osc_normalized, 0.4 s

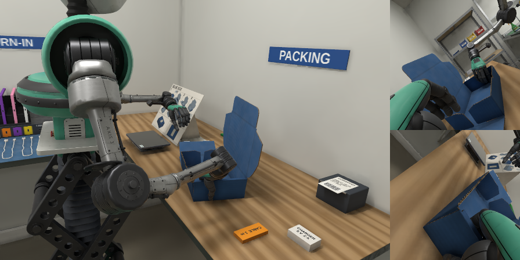R 382 -150 20, 24 7 -97, -4 100 6, 2, tips 19 37 124, 24 56 126, 2 52 124, -12 51 120, -27 48 108. L 428 282 139, 4 -59 -80, -6 80 -59, 36, tips 15 -23 124, 21 -73 125, 4 -75 125, -12 -76 122, -27 -72 109. Base. Camera -31 -903 524, 40 87 -30, 91 -41 4

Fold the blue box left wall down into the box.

[0.000, 0.000, 0.000, 0.000, 0.000, 0.000, 1.00, -0.005, 0.033, -0.028, 0.005, -0.004, 0.000, 0.001, -0.007, -0.002, 0.006, -0.011, -0.006, 0.008, 0.007, 0.003, 0.008, 0.090, -0.448, 0.007, 0.004, -0.011, 0.42, 0.000, 0.023, 0.000, 0.000, -0.016, 0.000, 0.000, -0.006, 0.001, 0.000, 0.000, 0.000, 0.000, -0.038, 0.000, 0.000, 0.000, 0.000]
